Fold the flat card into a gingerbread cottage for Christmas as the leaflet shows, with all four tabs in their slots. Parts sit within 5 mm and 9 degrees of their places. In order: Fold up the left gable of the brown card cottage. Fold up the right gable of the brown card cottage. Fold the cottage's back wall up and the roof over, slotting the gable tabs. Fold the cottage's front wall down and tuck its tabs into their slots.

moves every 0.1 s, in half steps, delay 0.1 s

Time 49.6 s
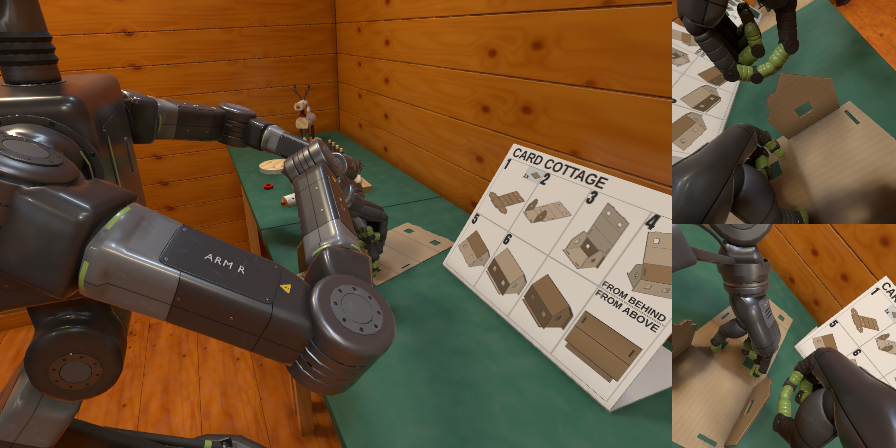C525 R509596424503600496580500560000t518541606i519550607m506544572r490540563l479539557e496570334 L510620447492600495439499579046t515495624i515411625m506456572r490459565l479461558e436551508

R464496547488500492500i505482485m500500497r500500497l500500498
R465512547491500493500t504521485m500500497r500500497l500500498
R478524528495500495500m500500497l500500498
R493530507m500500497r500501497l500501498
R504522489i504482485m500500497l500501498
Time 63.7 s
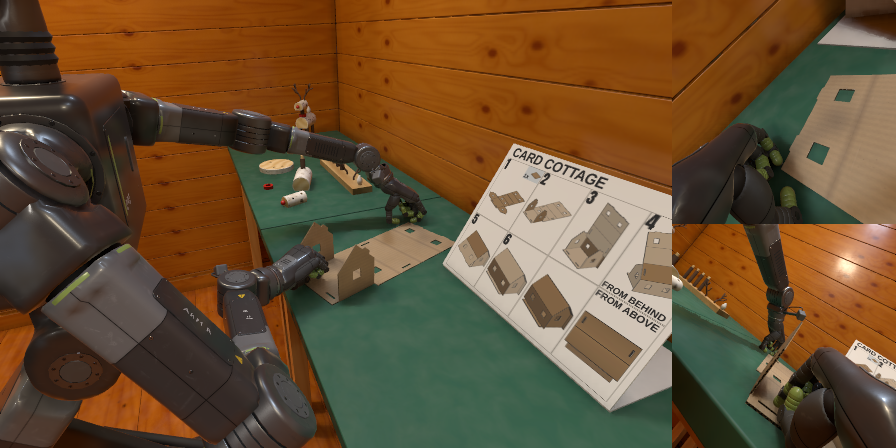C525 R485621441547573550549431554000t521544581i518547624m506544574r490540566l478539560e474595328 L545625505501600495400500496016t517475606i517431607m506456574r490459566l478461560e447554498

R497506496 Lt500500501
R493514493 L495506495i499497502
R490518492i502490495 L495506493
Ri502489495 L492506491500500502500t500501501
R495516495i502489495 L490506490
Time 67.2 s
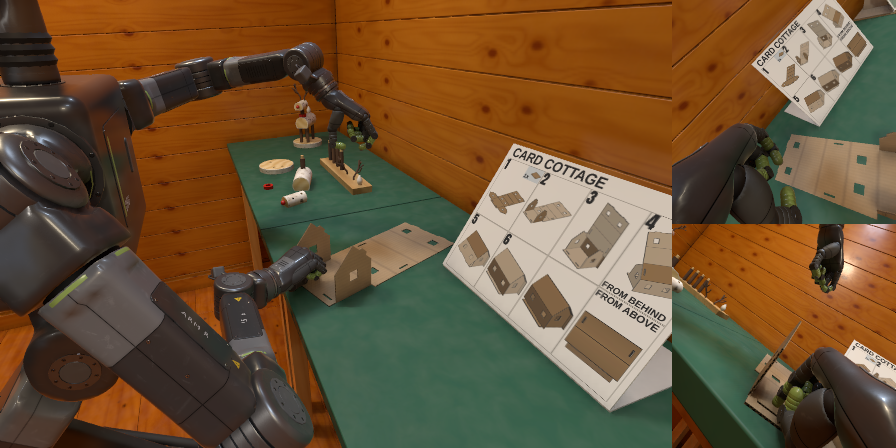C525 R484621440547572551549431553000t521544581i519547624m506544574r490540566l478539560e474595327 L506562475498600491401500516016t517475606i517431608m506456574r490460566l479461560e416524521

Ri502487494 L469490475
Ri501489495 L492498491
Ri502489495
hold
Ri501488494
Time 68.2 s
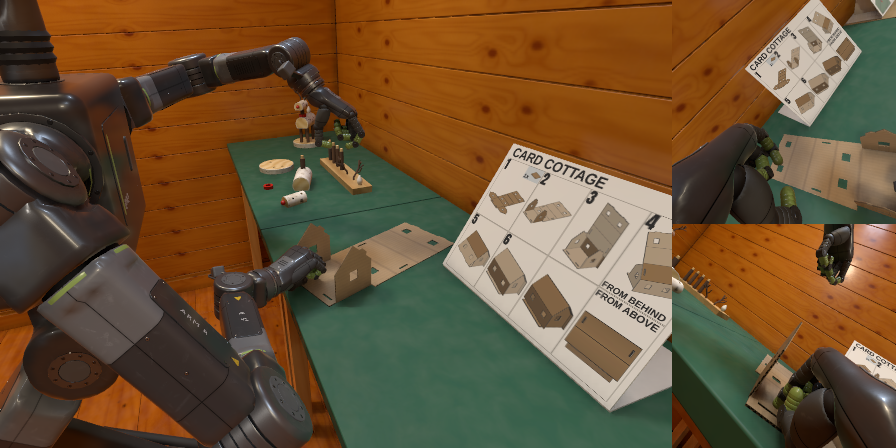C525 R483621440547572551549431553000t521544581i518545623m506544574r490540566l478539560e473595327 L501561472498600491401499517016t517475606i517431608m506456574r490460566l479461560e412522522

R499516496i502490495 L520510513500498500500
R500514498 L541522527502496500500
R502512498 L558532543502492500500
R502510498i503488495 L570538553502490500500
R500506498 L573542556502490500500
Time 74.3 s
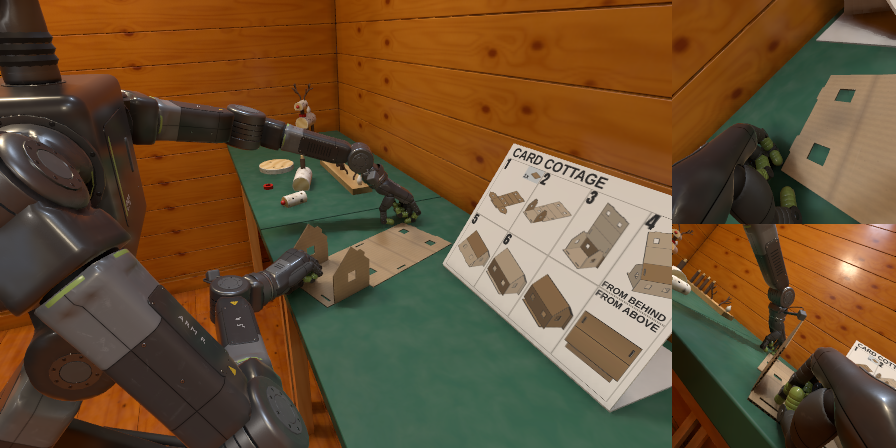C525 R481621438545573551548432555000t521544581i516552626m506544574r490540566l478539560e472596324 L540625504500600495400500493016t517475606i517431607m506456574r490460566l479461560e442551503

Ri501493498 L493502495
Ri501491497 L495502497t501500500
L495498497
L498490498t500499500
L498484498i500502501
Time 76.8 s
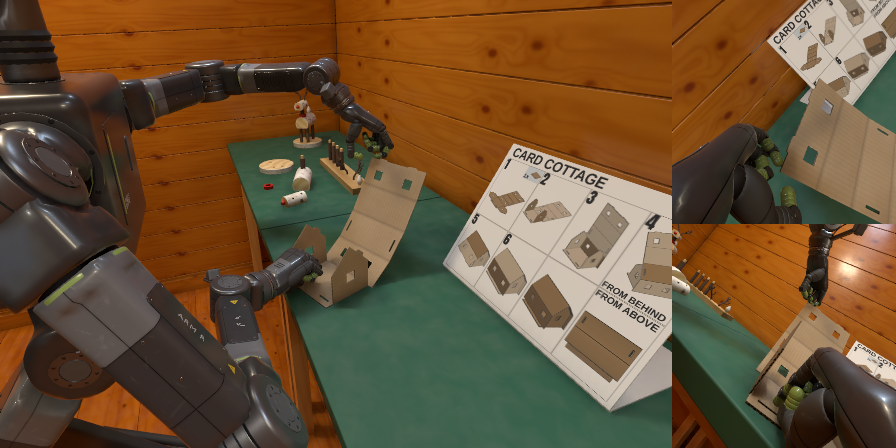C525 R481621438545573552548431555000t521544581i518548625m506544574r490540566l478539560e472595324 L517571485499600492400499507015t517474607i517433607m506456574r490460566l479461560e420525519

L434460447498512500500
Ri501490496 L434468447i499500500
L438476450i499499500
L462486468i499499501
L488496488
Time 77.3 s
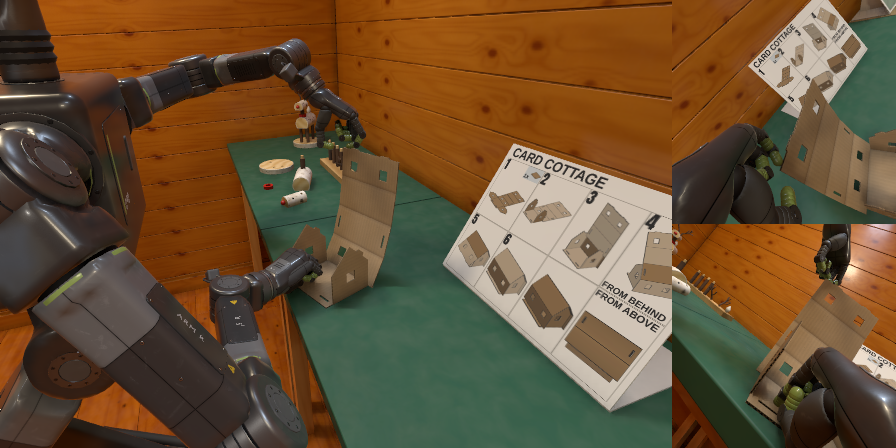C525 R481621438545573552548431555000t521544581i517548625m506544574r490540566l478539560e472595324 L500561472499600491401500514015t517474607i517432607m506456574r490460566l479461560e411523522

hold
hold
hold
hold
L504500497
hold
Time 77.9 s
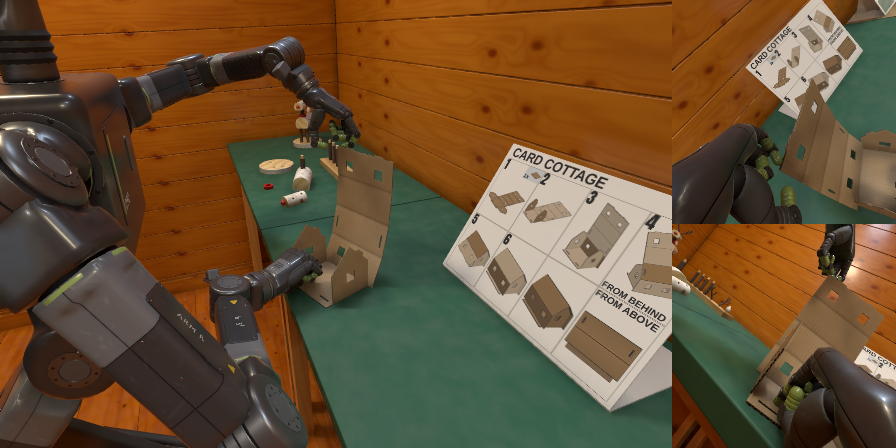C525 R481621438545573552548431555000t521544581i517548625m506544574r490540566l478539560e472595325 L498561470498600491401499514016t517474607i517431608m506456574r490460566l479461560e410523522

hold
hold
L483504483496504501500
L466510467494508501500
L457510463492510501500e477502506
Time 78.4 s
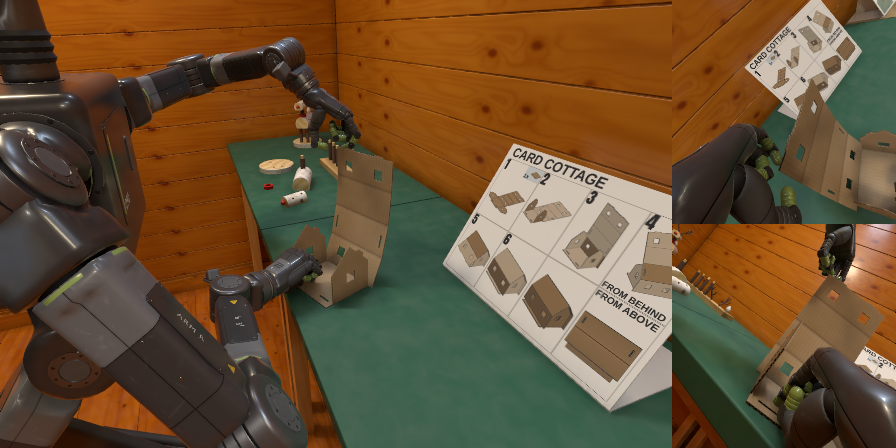C525 R481621438545573552548431555000t521544581i517548625m506544574r490540566l478539560e472595325 L497561469498599490401499515016t517474607i517431608m506456574r490460566l479461560e410523523

L455510465492510501500i500501499
L456518467489516504500
L456530471485524505500
L459542473483528507500
L465550474483528507500
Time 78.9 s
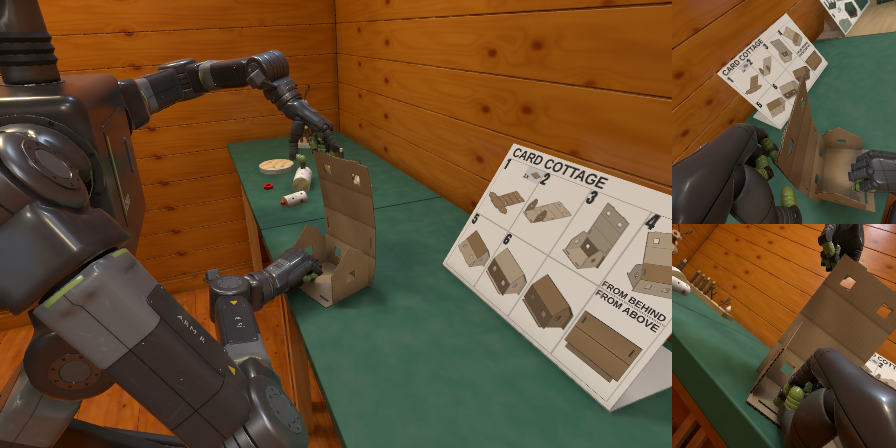C525 R481621438545573552548431555000t521544581i517548625m506544574r490540566l478539560e472596325 L485566460494598481404499529015t517474607i517432607m506456574r490460566l479461560e403526524

L475560476483524507500
L486566480485516507500
L494568487492508503500i500500501
Ri502490496 L500570490e508516499
L507566495
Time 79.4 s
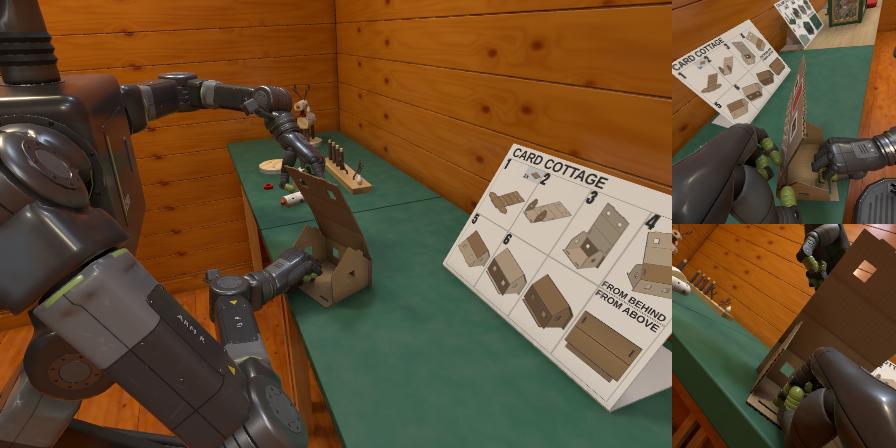C525 R481621438545573552548431555000t521544581i517548625m506544574r490540566l478539560e472596325 L478582454484594470411500546015t517474607i517432607m506456574r490460566l479461560e401533525

L514560498i499499501
L514550500500500502500
L513538502
L506526501
L502518498
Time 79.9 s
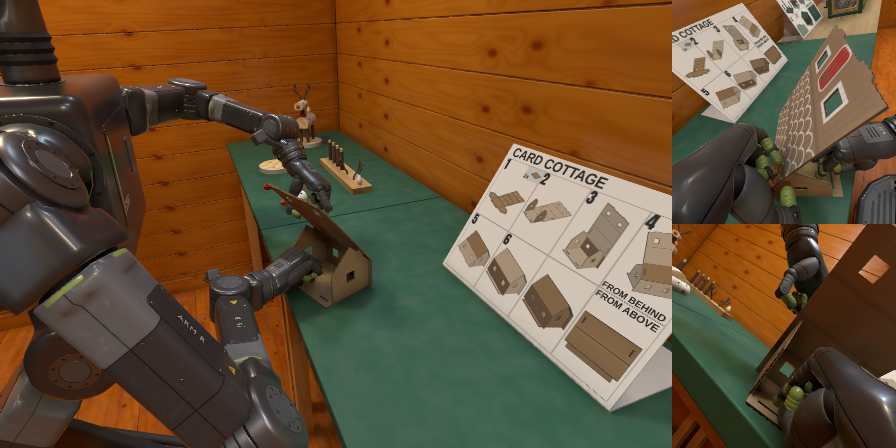C525 R481621438545573552548431555000t521544581i518548625m506544574r490540566l478539560e472596325 L481597454484594470411499546015t517474607i517432607m506456574r490460566l479461560e405537524

L499510496
L495510495i499499502
Ri501491496 L493512493
L493514493
L495514495i499498503
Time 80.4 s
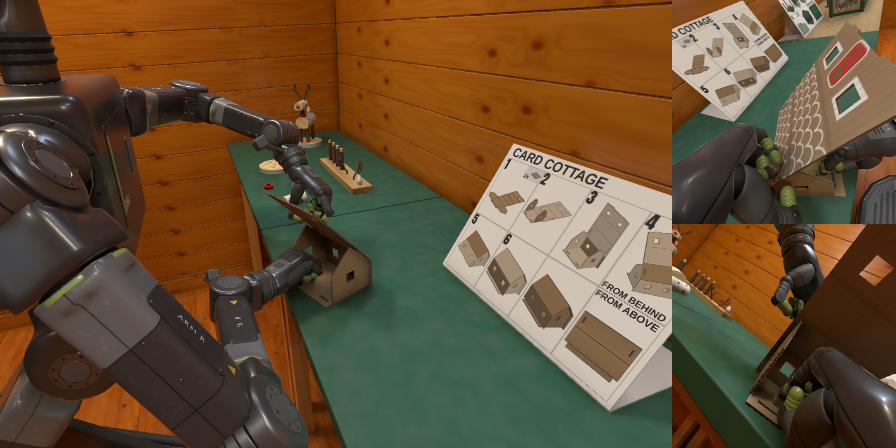C525 R481621438545573552548431555000t521544581i518547624m506544574r490540566l478539560e472596325 L481598454485594470411500546015t517474607i517432606m506456574r490460566l479461560e405538524

Ri501489495 L497514496
Ri502489495 Li499498504
Li499497504
L495510495
hold
Ri501490496 Li499497504
hold
L495506495i499496504
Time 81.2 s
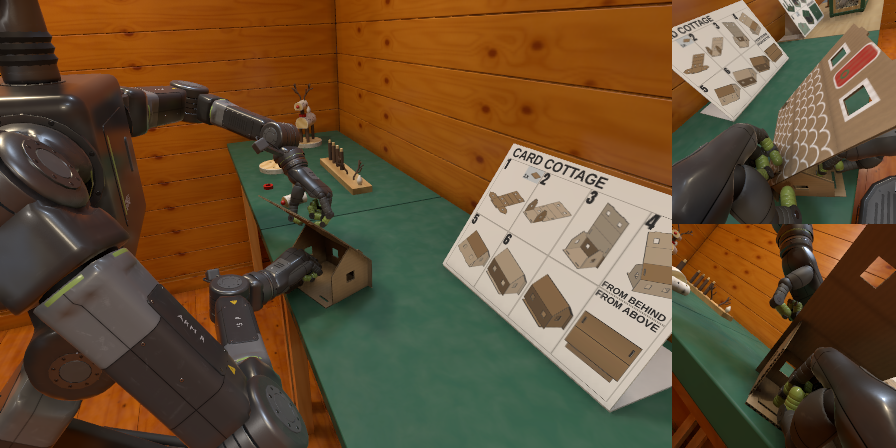C525 R481621438545573552548431555000t521544581i517547624m506544574r490540566l478539560e472596325 L482599454485594470411500545015t517474607i517432607m506456574r490460566l479461560e405538524

L500490500
L507472503502498502500i499496504
L514462498506486499500
L514462489510474498500i500502498
L516464485512468498500i501503497e518474497
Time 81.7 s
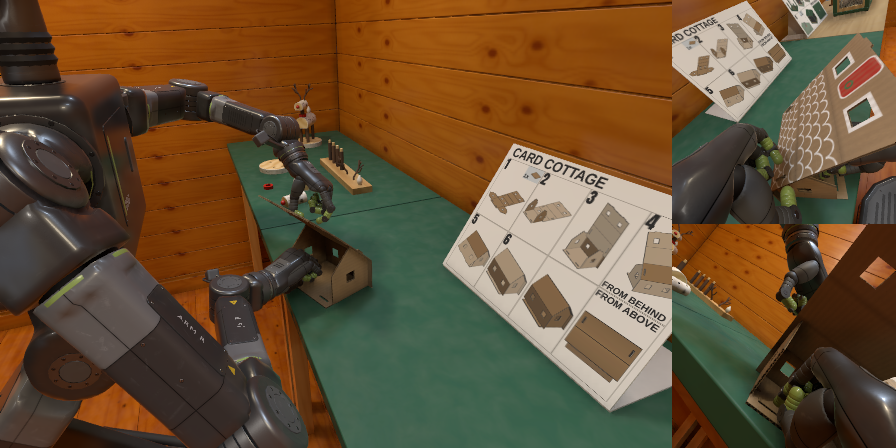C525 R481621438545573552548431555000t521544581i517548624m506544574r490540566l478539560e472596324 L483595454486595471409499542017t517474607i516428611m506456574r490460566l479461560e405536524

L518464485514466498500e524478496
L515466483514466498500e528484495
L515470481512466498500
L515470481512466498500
Ri501490496 L515472481512466498500
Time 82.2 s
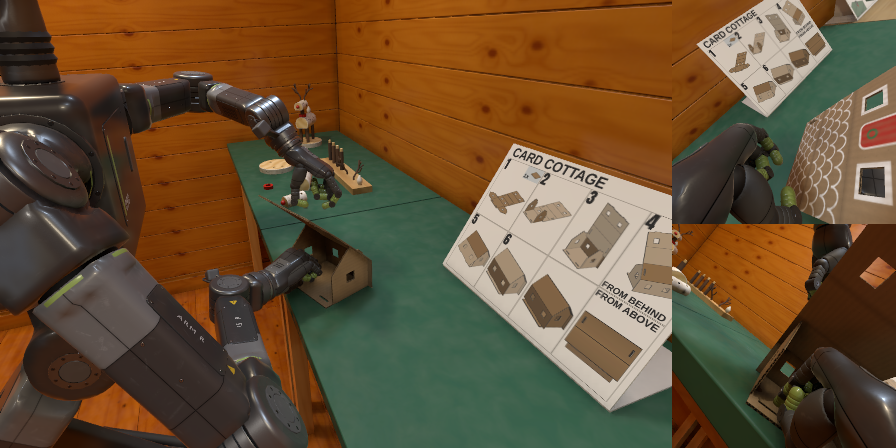C525 R481621438545573552548431555000t521544581i517548624m506544574r490540566l478539560e472596325 L487586451496598479401498512016t517474607i517431608m506456574r490460566l479461560e412532522

L517474481510466500500
L517476479511466502500
L516478477513466504500
Ri501491496 L516476477513466504500
L516478475511466504500
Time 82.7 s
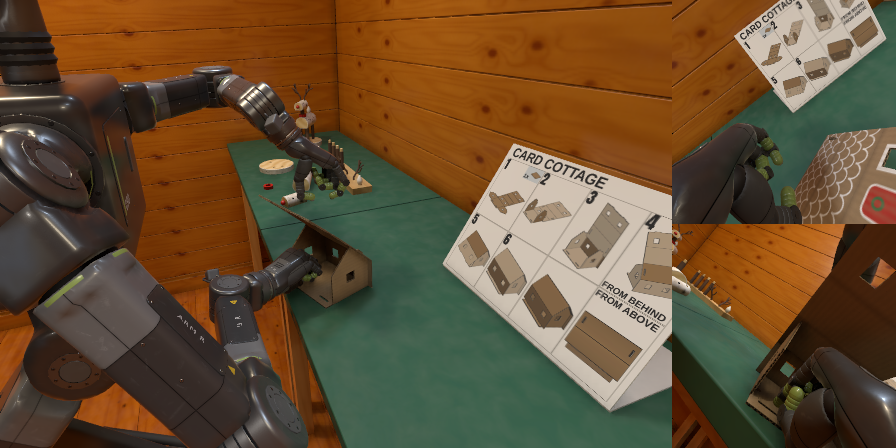C525 R481621438545573552548431555000t521544581i517547624m506544574r490540566l478539560e472596325 L491579446500599489402498480016t517474607i517431608m506456574r490460566l479461560e428528516

L516480475511466504500e572472449
Ri502490496 L516480475513466504500
Ri501491497 L514482477513468502500
L509488484506480501500
hold
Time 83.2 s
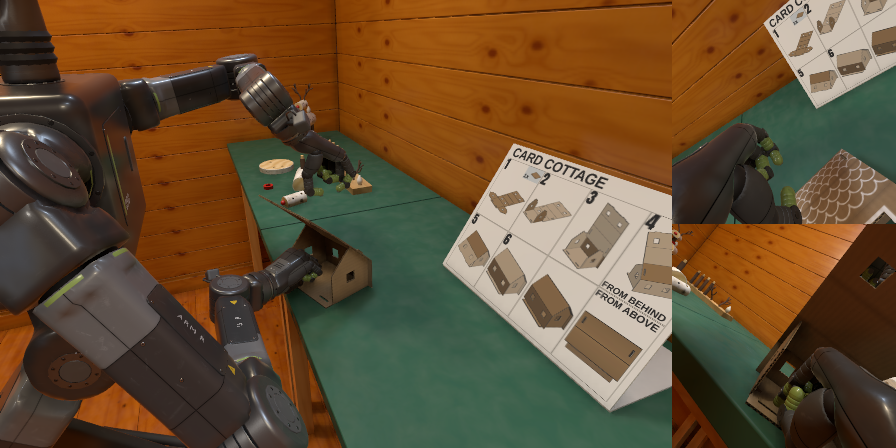C525 R481621438545573552548431555000t521544581i517548625m506544574r490540566l478539560e472596325 L495574440499600499413499451016t517474607i517431608m506456574r490460566l479461560e446522503

L500500500
Ri501492497
Ri501493497
Lt501503503i499497505
L500498500t501512513i498485514
Ri501492497 Lt500526517i498472516
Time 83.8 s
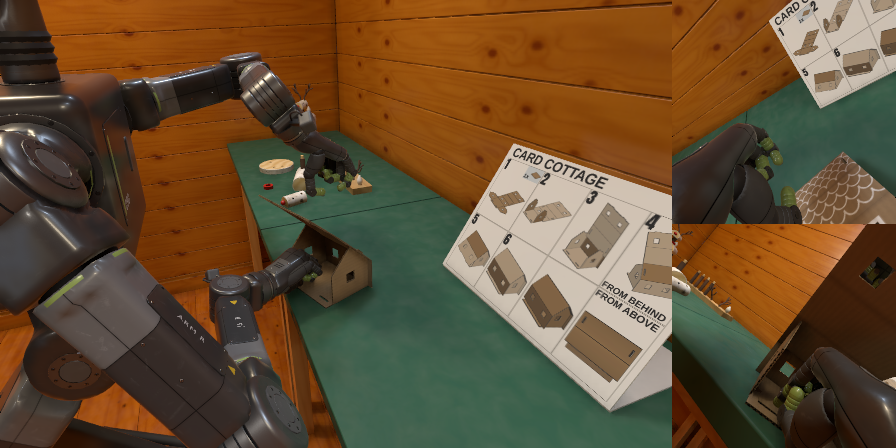C525 R481621438545573552548431555000t521544580i517547624m506544574r490540566l478539560e472596325 L495574439499600500414499448018t518476609i516429611m506456574r490460566l479461560e448522501

Lt498532512i499469509
Lt498525504
Ri501493497 Lt498513500
Lt499506499
Ri500494498 Li500499500
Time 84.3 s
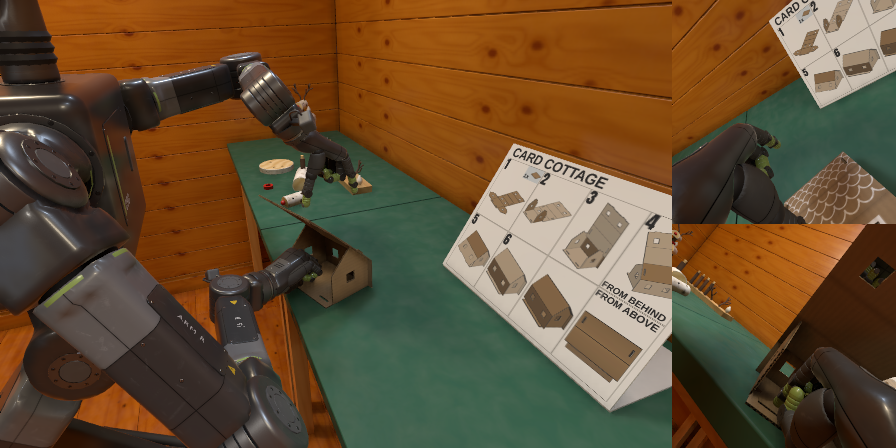C525 R481621438545573552548431555000t521544580i517547624m506544574r490540566l478539560e472596325 L495574439499600500414499448070t516511623i515395624m506456574r490460566l479461560e448522501

hold
hold
L497512496500496502500t500495502i500511502
L495522495500494500500t500489502i500512502
Ri500494498 L495526493500492500500t500489501i500512501
L497526494500492500500t500488500
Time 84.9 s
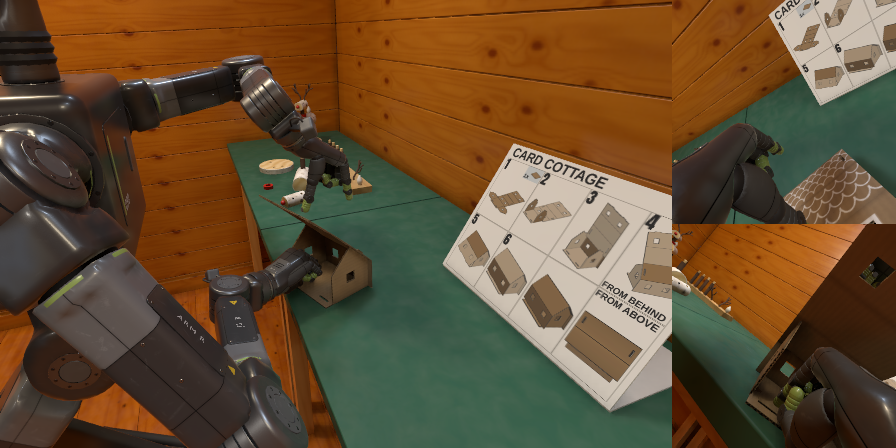C525 R481621438545573552548431555000t521544581i517548624m506544574r490540566l478539560e472596325 L494577439499600500416499446060t515506624i515408627m506456574r490460566l479461560e449523501

L497526496500492500500i500502498
L495526497500492500500i500505499
L495520495t499497498i500510499
L495514493t499493500i500511500
L495514495498500502500t500490500i500504500
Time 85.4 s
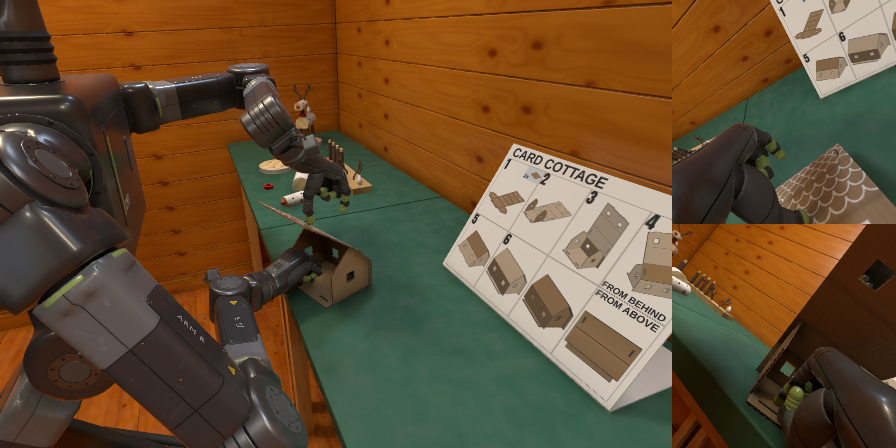C525 R481621438545573552548431555000t521544581i517548625m506544574r490540566l478539560e472596325 L493583437499600500419499441041t514493624i515419625m506456574r490460566l479461560e451528498

L496518499499500504500t500495500i500503500e502504498
L496520501497500505500t501497500e500504498
L498520498497500505500i500503500
Ri501492497 L498520500497500505500t501490499i501512499m500500498r500500498l500500498
L500520502499500504500t501481497i502520496m500500497r500500497l501500497
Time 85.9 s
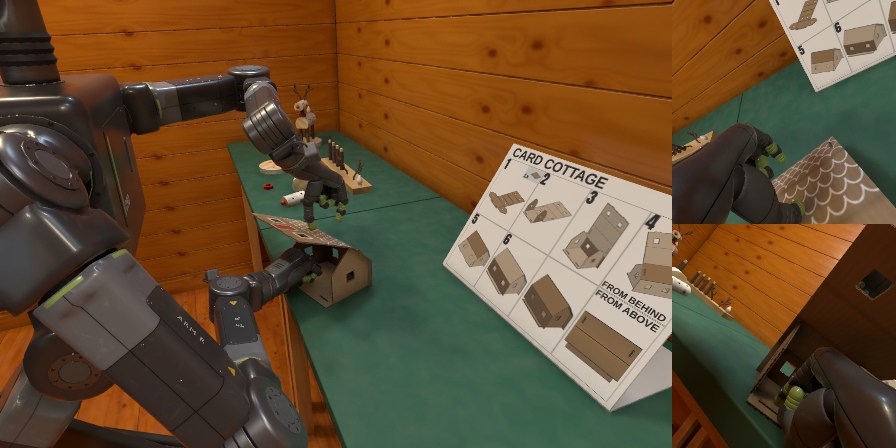C525 R481621438545573552548431555000t521544581i517549625m506544574r490540566l478539560e472596325 L492587437496600497420495441032t515486624i515423625m506456574r490460566l479461560e451529499

L503518504498500502500t500500501i500497500m500500501r499500500l501500500
R504510499 L502514502498500502500m500500502r500500501l500500501
R506496501 Lt500516502
R506482499i501492497 Lt499516501l500500501
R485482482 Lt499517501
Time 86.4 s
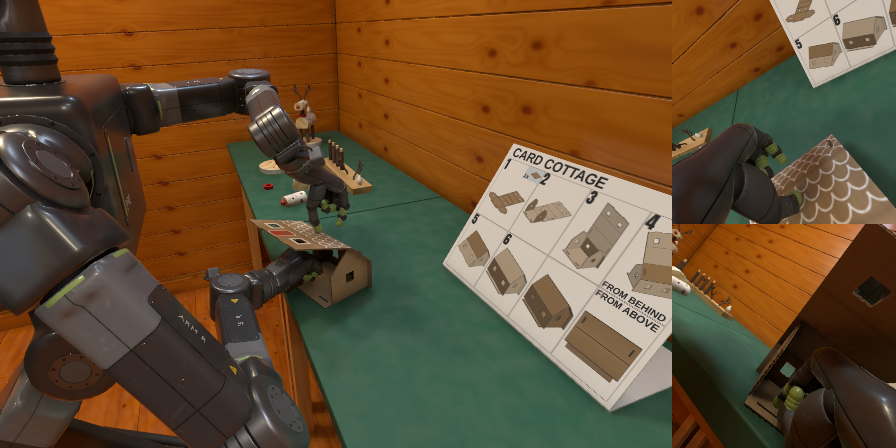C525 R481620438545573551549432555000t521544580i518545623m506544574r490540566l478539560e473596325 L493589437493600495420492441024t516478624i515422625m506456574r490460566l478461559e451531499

R459486462i500498499e489502473 Lt498513500
R444490445i500501500e483502458 L493506497502502500500t498510500
R442490435502498498500i500502501e479498447
R447488428502494498500 Lt498503500
R452486423504490497500 Lt497501501
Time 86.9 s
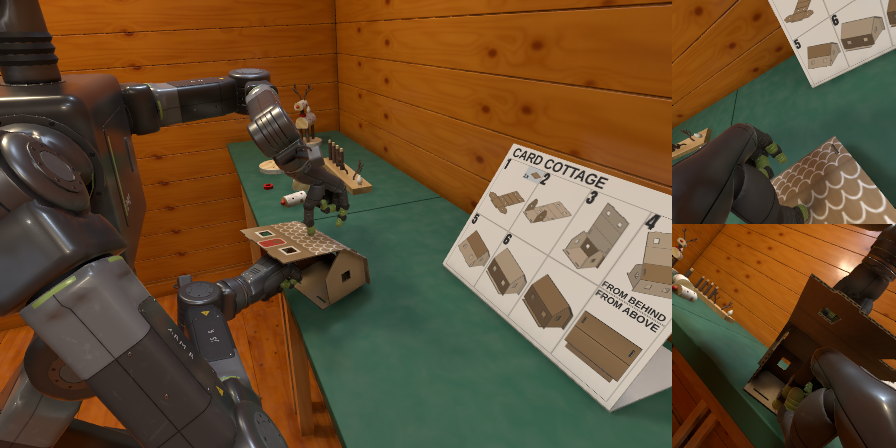C525 R470617426545573552547432556000t521544580i518544623m506544574r490540566l478539560e470596316 L492589437493600495420492441038t516492624i515422625m506456574r490460566l479461560e451530499

R461488430504490497500i499502501 Lt497499501
R472492442504492497500i499502501 Lt497497501
R484494468 Lt497496500
R494498491 Lt497497500
Lt497498500
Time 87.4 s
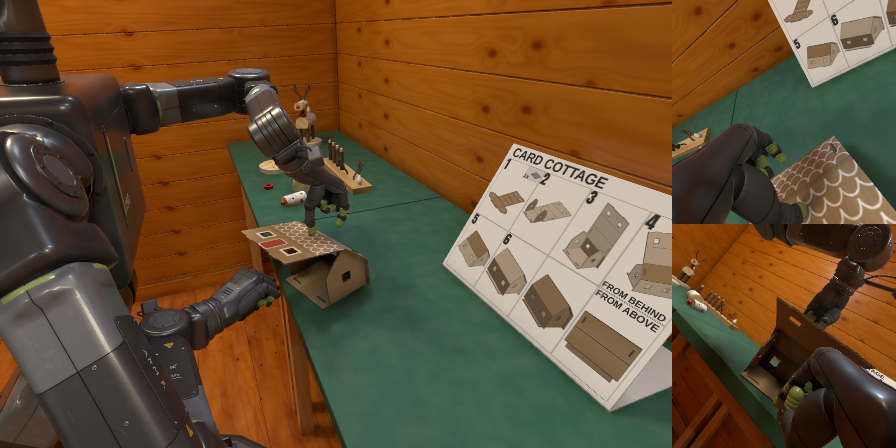C525 R462614411543571556543429557000t521544581i517547624m506544574r490540566l478539560e466590299 L492589437493600495420492441033t516487625i515422625m506456574r490460566l479461560e451530499

L498506502t497499500
hold
R500498500
Rt502502501i499506502m500500501e509496503
Rt514514507i498532505m500499515r500499506l500500501
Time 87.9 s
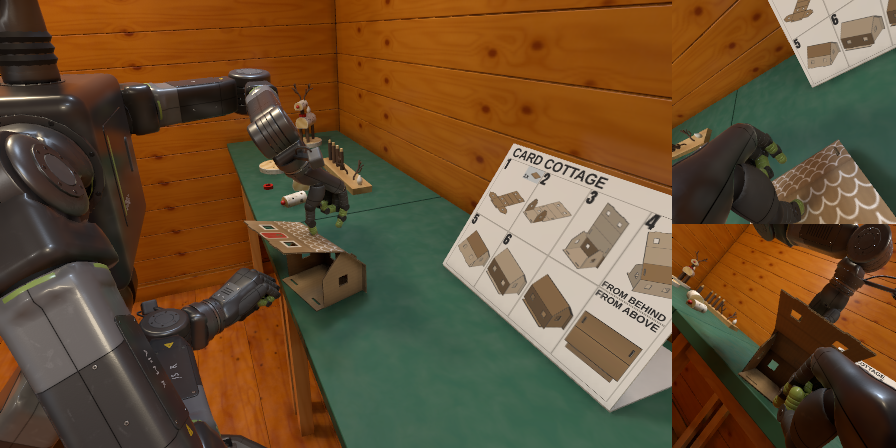C525 R462615411543571556543429557000t521544581i517548624m506544574r490540566l478539560e465590299 L492589437493600496420492441031t514485625i515422625m506456574r490460566l479461560e451531499

Rt527529508i501564496m498529545r498506531l499499513 Lt499500499
Rt531540502i505581476m497582544r495546553l492521539
Rt523543490i510566469m499602514r488595531l484565537
Rt509535482i509537475m501578486r491593503l483578514
Rt502520485i506512489r499557482l488563487
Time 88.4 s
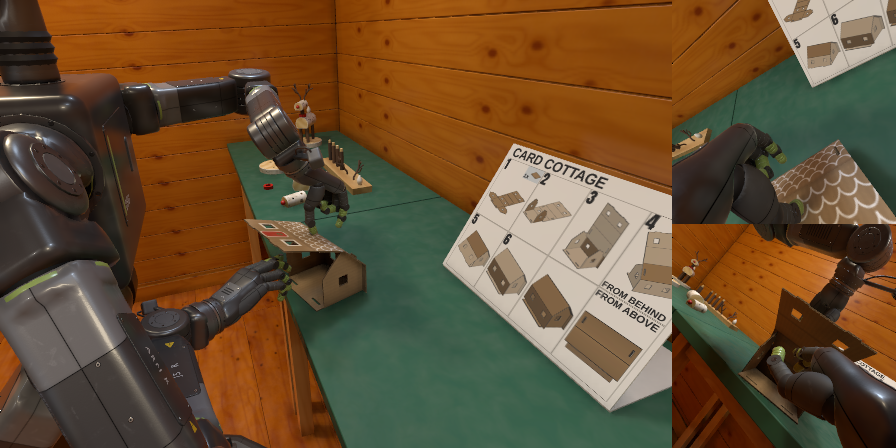C525 R462615411543571556543429557028t559590585i522635606m504630619r480606620l467577605e467590299 L492589437493600496420492441031t514485624i515422625m506456574r490460566l479461560e451531499

Rt499507493i502498502m500507495l496527484
Rt501496505i499454520m500475515r502494504l499507494 Lt500500501
Rt500482516i496412502m500420513r505446517l503478514
Rt490472523i495410461m501397473r508405491l512434510
Rt478469521i496448443m501423444r508412452l517420478
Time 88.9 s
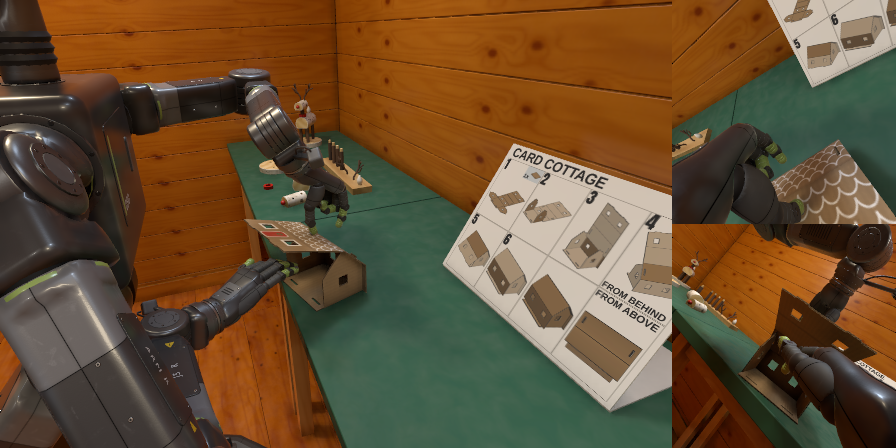C525 R462615411543571556543429557000t557593585i524572616m504593626r484606619l462608598e467590299 L492589437493600496419492441031t514485624i515422625m506456574r490460566l479461560e451531499

Rr504452443l513443453
Rl508480460
Rt495496501m500500493l504499484
Rt498497501m500501494r500501494l501501495
Rl500501496 L493506497500504500500
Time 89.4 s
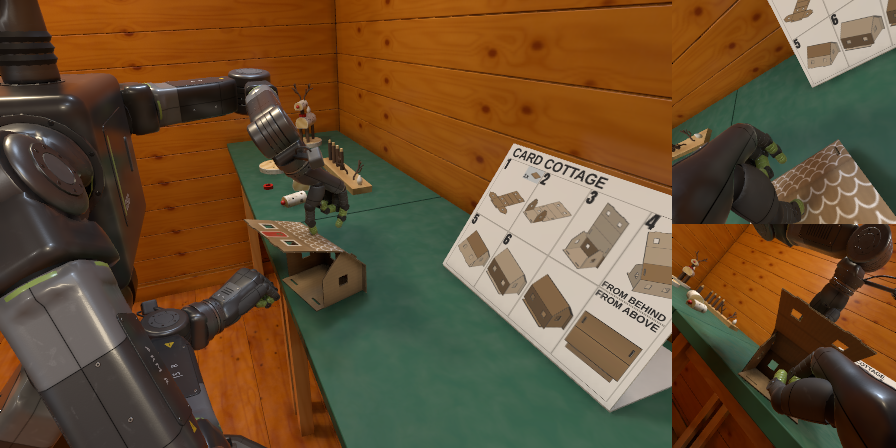C525 R462615411543571556543429557000t535567602i521542563m505539568r490536563l478536558e467590299 L492589437493600496419492441031t514485625i515422625m506456574r490460566l479461560e451531499

Rt499499500r500502496 L484510489500514502500t500501500
Rt501500499r500501499 L481512485500516502500t500502500
Rt499500499 L486516490498508502500
Rt499500500 L489518496499502504500t500505500
L491520497499500504500t500505500
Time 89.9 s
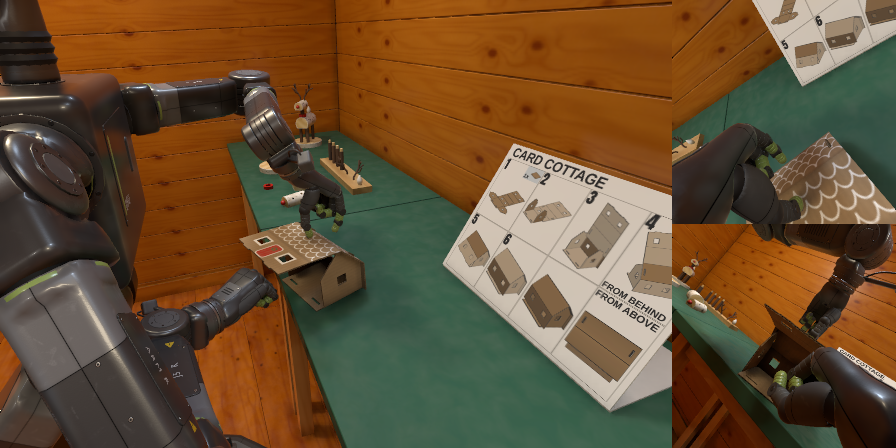C525 R462615411543571556543429557000t535565602i521542563m505540564r490538559l478537555e467590299 L490591435491599495416490447028t515482624i515422625m506456574r490460566l479461560e450531500

L489520498t500506500
L487520498505502493500t500505501
L489516496508502488500
L491516495t499503501
L493512497503500495500t500501500
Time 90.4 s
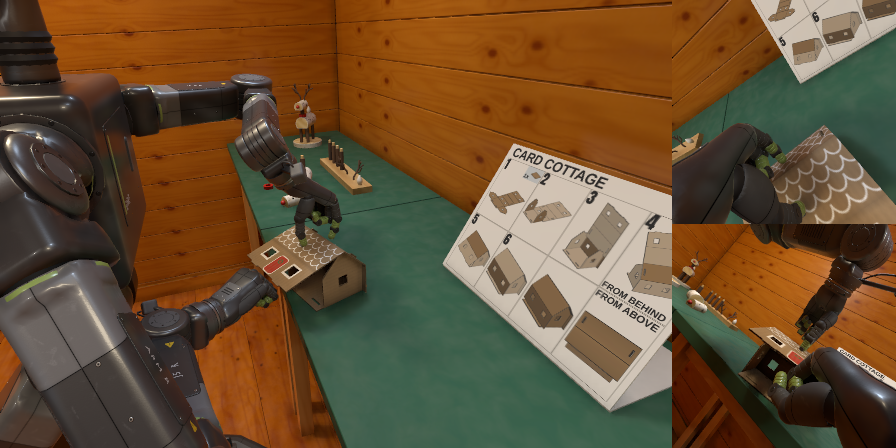C525 R462615411543571556543429557000t535565602i521542563m505540564r490538559l478537555e467590299 L488594434494600497415494448033t515487625i515422625m506456574r490460566l479461560e451534499

hold
Li500502500
Lt500493499i500507499m500500499r500500499l500500499
Lt501492499i501508499m500500497r500500497l500500498
R500498500497504505500 Ll501500497
R498496498488514512500 Lt501492500i501507500m500500497r500500497
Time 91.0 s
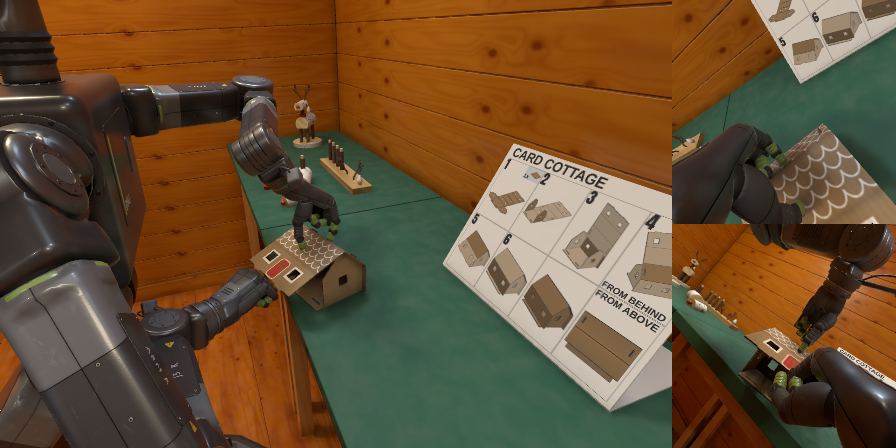C525 R462615411543571556543429557000t535565602i521542563m505540564r490538559l478537555e467590299 L487595433496600498415495448032t515486624i515423625m506456573r490460565l479461559e451535498

R495494497483522517500 Lm500500497r500500497l501499498
R495494497481524518500 Lm500500497l500500498
R497494496481524518500 Lt500495500i500506500m500500497r500499498l500500498
R498494498481524518500 Lt500497500i500504500l500499498
R500494502484520515500 Lt500498500i500503500l500499499
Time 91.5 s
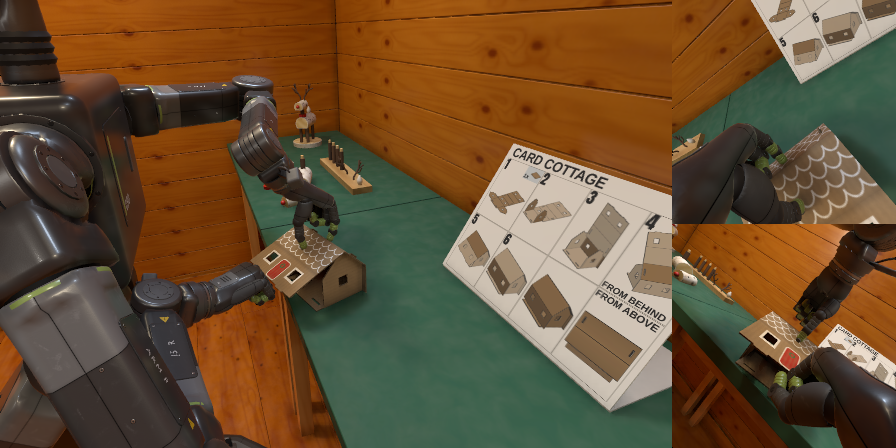C525 R462614410540583538562445556000t535565602i521542563m505540564r490538559l478537555e462596307 L487595433496600498415495448030t515484624i515423626m506456568r491459561l479461555e451535498

R507496507491510508500 Lt500499500m500500501r499500501l500499501
R512498508 Li500502500m500500502l500500502
R514500508 Lm500500503r500500502
R511500506e513496506 Li500501500r500500502l500501502
R509500505 Lt500500499m500500502
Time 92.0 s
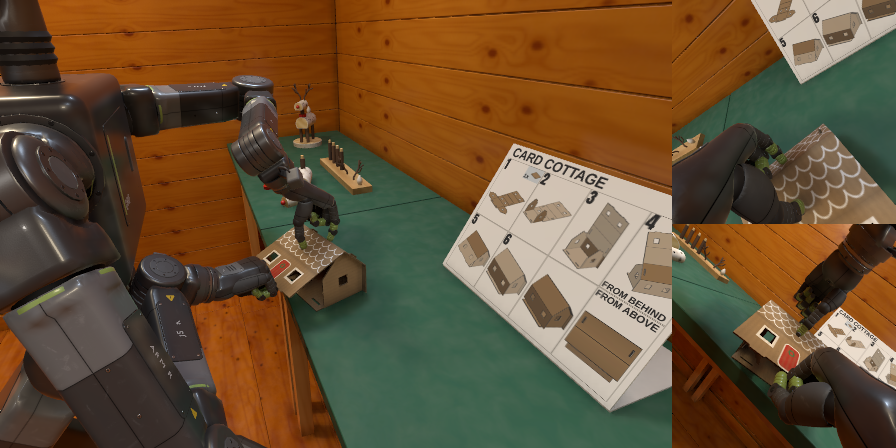C525 R463614411537588528570453554000t535565602i521542563m505540564r490538559l478537555e461600313 L487595433496600498415496448031t515485625i515423626m506456569r490459561l478460556e452535498

R509500507 Lr500501502
R512500508 L498504500499500504500m500500502l501500501
R514502510m500500501 L498504500497500507500
R517508513t499503498 L498504498497500507500t500500501r500500501
R519510515 L498506498497500505500i501502500m500500502r500500502l500500502
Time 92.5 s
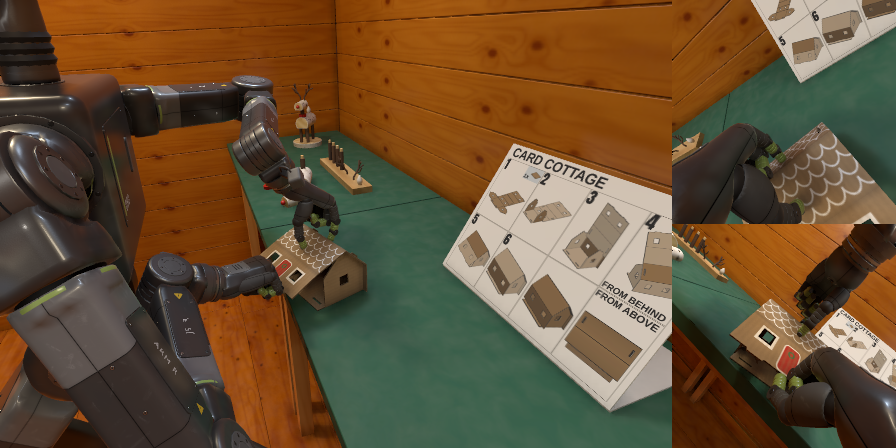C525 R466614412537588528570453554000t535563604i521542563m505540563r490538559l478537555e463599314 L487595434494600498415494448032t515485624i514420626m506456572r490460564l479461558e451535498

R500498500500500500500t500505496 L500500500500500500500i501504500
Rt500506495 Li501507499
Li501508499
Rt499505496
Rt499505495 Li501508500
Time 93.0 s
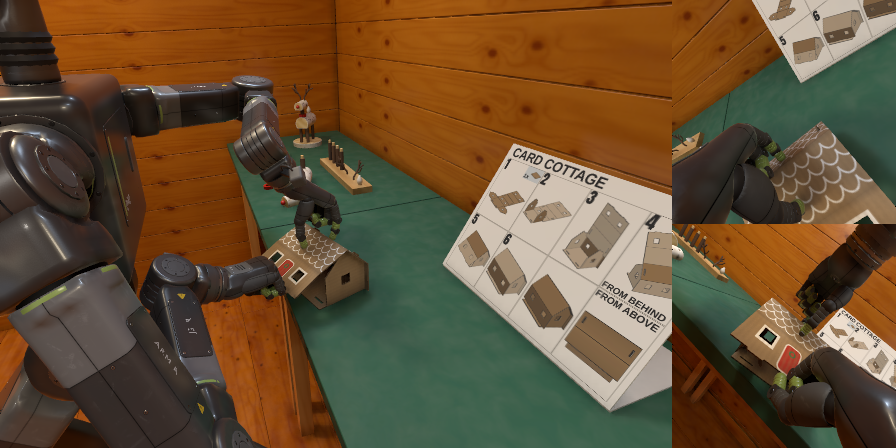C525 R466615413537588528569453555000t535564603i521542563m505540564r490538559l478537555e463599315 L488595434494600497415494447033t515485625i515418625m506456574r490460566l479461560e451535498

Rt499506495 Li501508500
R510502508 L496504499498502502500i501509500
R523508516502502502500m500500499 L492508499497502505500
R530508521504502499500t500506494 L489508498i501511500
R528506520506500497500t500508493
R527506518507500495500e513494506 Li502517499
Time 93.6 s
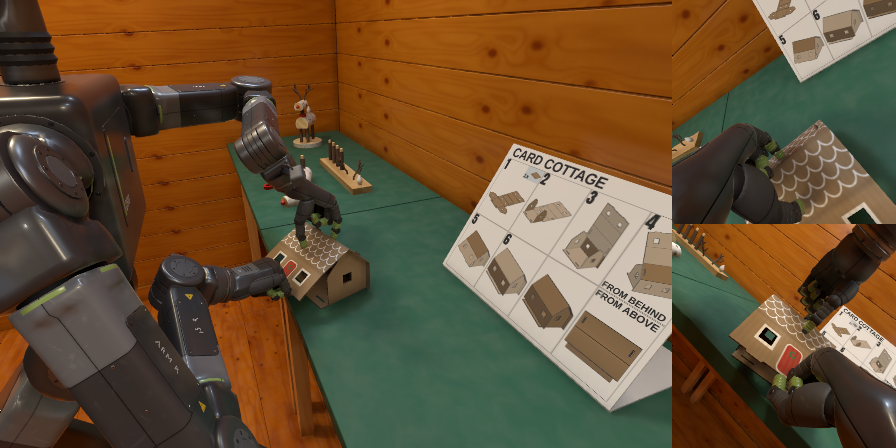C525 R469618416538588529569453554000t535561605i521542563m505540563r490538559l478537555e464599315 L488595434494600497415493447035t515485625i514413625m506456574r490460566l479461560e451535499

R529506517507502493500t499510491 Li502520499
R528504520509502492500t499511490m500501502 Li502522499
R526502520511502492500 Li503525498
R525504518510500490500t499513489 Li503527498
R525504518510500490500t499513488 Li504528497
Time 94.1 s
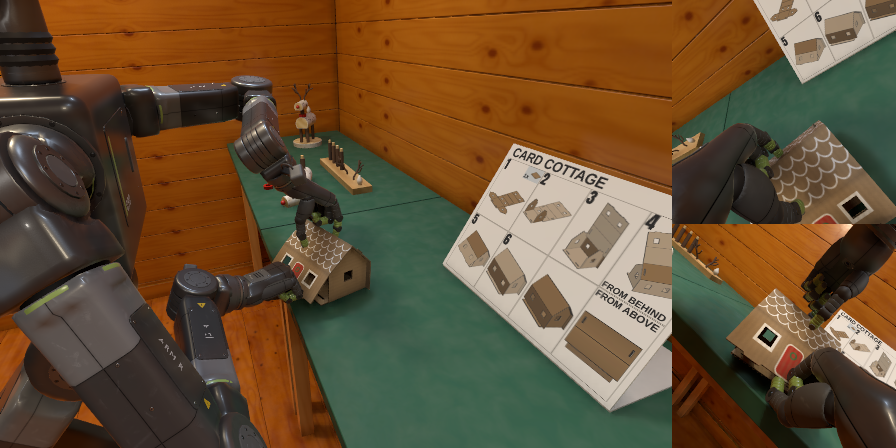C525 R475622419544583533566445551000t535560607i521542563m505540562r490538559l478537555e465599316 L488595435495600497415495447036t515485625i514412625m506456574r490460566l479461560e451535499

R521498515509500494500t499514487m500502503 Li504529497
R512490510t499515486 Li504529497
R494488499502500502500t499515485 Li504528496
R475490486499500506500t499516484m500502504 L488514492498502502500i504528496
R464492480497500509500t499516483m500502504e490500490 L488512492500502502500i504525496
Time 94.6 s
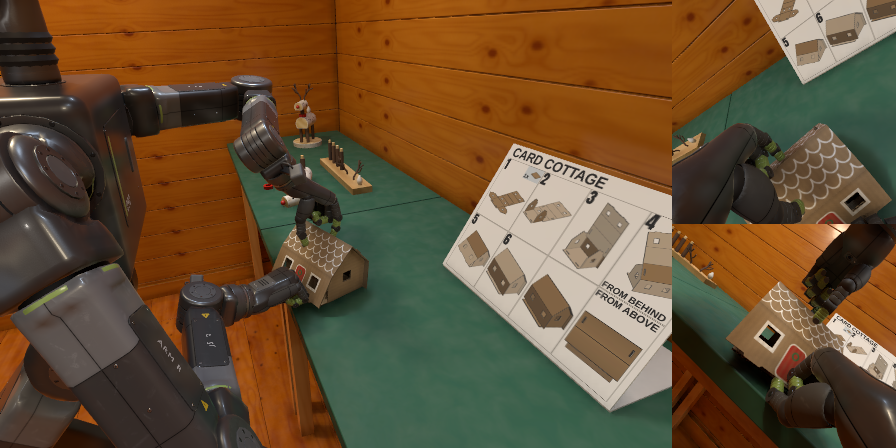C525 R477624420548580536563440549000t535560607i521542563m506540562r490538559l478537555e464599315 L488594435495600497415495447032t515485625i514421625m506456574r490460566l479461560e451534499

R461492476495500509500t498517482m500502504e490500490 L489512494500502502500
R464490478495500509500t498516482e490502490 L491510495i502514497
R466488481496498511500t498515482 Li501508499
R474482488494498511500m499500501 Li500503500
R483476493492500514500m499500501 L497508496i499499501
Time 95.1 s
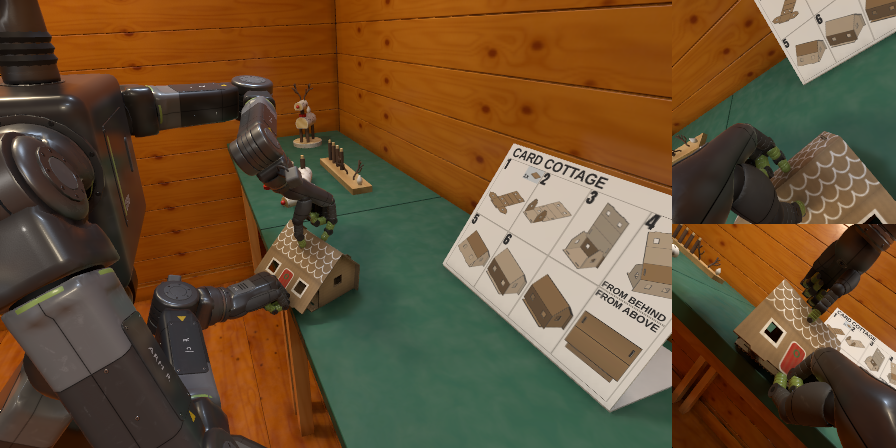C525 R467623413543585532567447551000t534566602i521542563m506542567r490538559l478537555e460600312 L487595434497600498415497447025t515487625i517438623m506456574r490460566l479461560e451535498

R492476499495500509500 Lt501497500i499497501
Rt498510488m500500499 Li499496500
R502494502500500502500 Lt501498499i500496500
Rt498508490m500499498 Lt500500499i500497500
Rm500499498 Lt500501500i500498500
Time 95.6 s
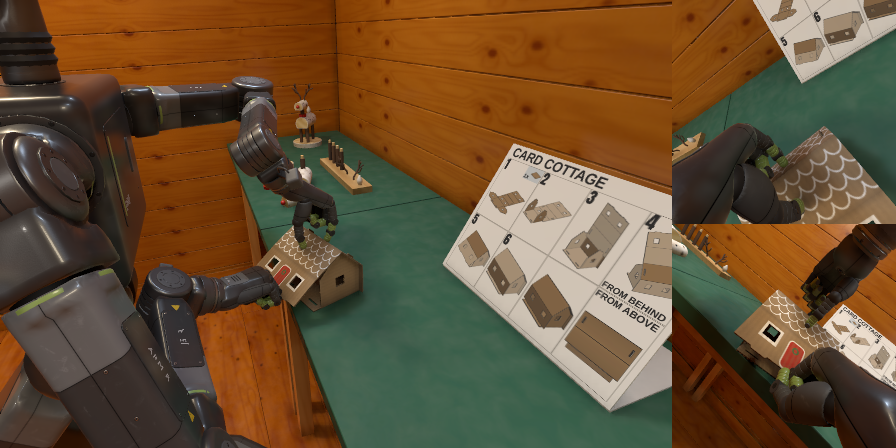C525 R464620412538588528570453554000t534569597i521543563m505542567r490538559l478537555e460600313 L487596434496600498415496447027t515484624i515428625m506456574r490460566l479461560e451535498

Rt499506494m500499498 Li500498500
R490500492505500495500t500499502m500499498 L494500499500500500500i500498500
R478502481508498490500t500497504m500499498 L488498500502498498500
R474498480508498488500 L487498498i500499500
R477488486507498491500t499498503 L493502497498500502500
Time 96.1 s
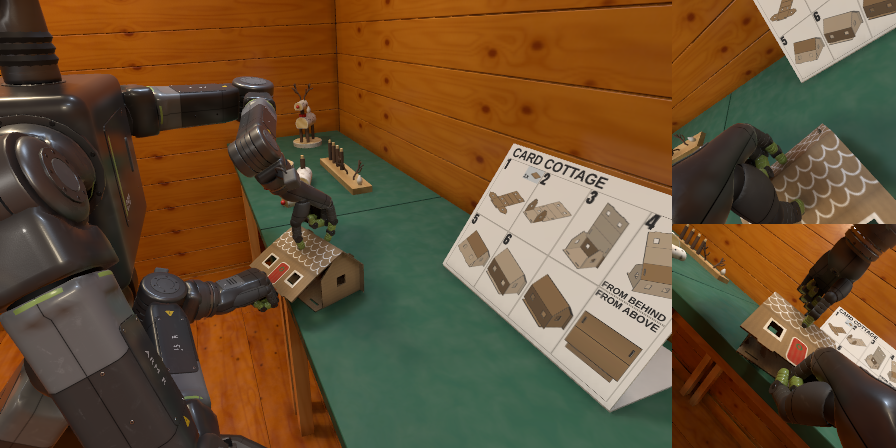C525 R462620410540586531568449553000t535567599i521542563m505540564r490538559l478537555e458600310 L486595434497600498415496447030t515485624i515423625m506456574r490460566l479461560e451535498

R486488492505500495500
Li500500501
hold
hold
Lt500501500
hold
